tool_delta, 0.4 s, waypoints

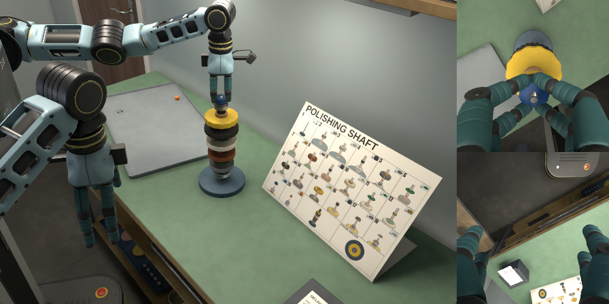R -208 459 451, 0 100 0, -20 0 98, 112, tips 19 -66 131, 19 66 131, -19 66 131, -19 -66 131. L -19 503 916, 0 100 0, 2 0 -100, 0, tips 21 7 127, 19 -10 129, -19 -8 129, -19 10 129. Base. Camera 812, 0 60 80, 100 0 0

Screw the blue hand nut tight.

R500500500 L500500499500501618499t497495499i500515494m500514493r500484493 B500500500
